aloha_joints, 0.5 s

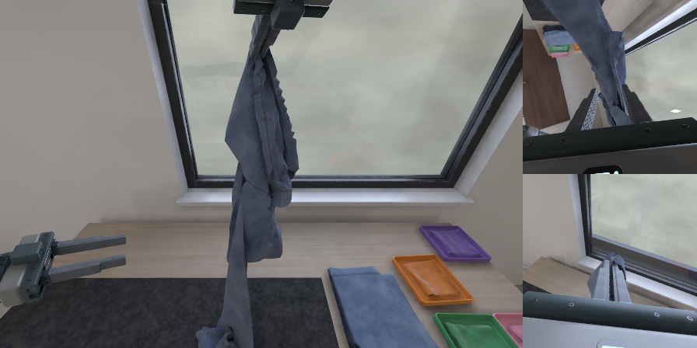R joints 137 24 -91 106 -98 74 73, 618 9 847, 82 25 -52, 28 -96 -1, 4. L joints 103 97 -121 124 164 -33 -97, 470 320 461, 45 -86 -23, 89 45 5, 49. Torso joints 915. Base. Head 0 32. Camera 145 3 863, 85 0 -53, 0 -100 0
[1.805, 1.699, -2.107, 2.167, 2.871, -0.571, -1.692, 0.39, 2.396, 0.423, -1.581, 1.847, -1.714, 1.287, 1.281, 0.03, 0.915, 0.000, 0.000, 0.000, 0.000, 0.551]

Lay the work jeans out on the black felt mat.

[2.300, 1.796, -2.567, 2.218, 2.873, -0.514, -1.694, 0.39, 2.488, 0.235, -1.665, 1.634, -1.676, 1.502, 1.457, 0.05, 0.886, 0.000, 0.000, 0.000, 0.000, 0.553]
